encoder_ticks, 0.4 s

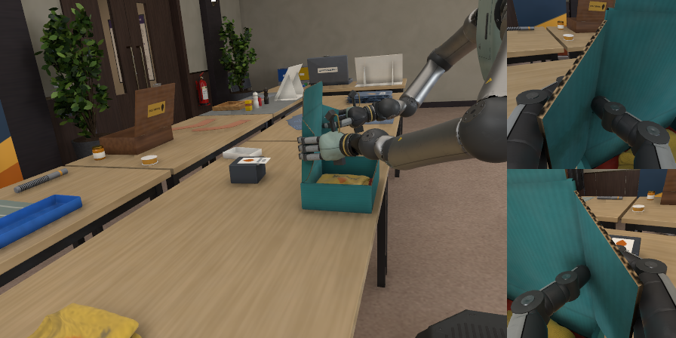R joints 45 63 -94 118 38 -19 143, 587 -163 202, 89 44 -14, 45 -90 0, 0, tips 0 -10 143, 23 5 145, 0 7 147, -23 10 146. L joints 28 58 -72 118 29 -19 137, 584 131 201, 87 -47 -15, -47 -88 0, 0, tips 0 8 144, 23 -6 146, 0 -9 147, -23 -12 146. Torso joints 775. Base. Camera 297 1179 480, 38 -88 -30, -92 -37 -9
2555,2759,984,3387,2482,1833,3676,0,0,-10,143,23,5,145,0,7,147,-23,10,146,2366,2707,1226,3394,2374,1834,3607,0,0,8,144,23,-6,146,0,-9,147,-23,-12,146,775,0,0,2048

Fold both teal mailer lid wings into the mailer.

2537,2726,993,3386,2528,1777,3643,0,0,-7,143,23,1,143,0,-2,143,-23,3,143,2354,2669,1231,3393,2418,1783,3568,0,0,6,144,23,0,144,0,-2,144,-23,-8,144,775,0,0,2048
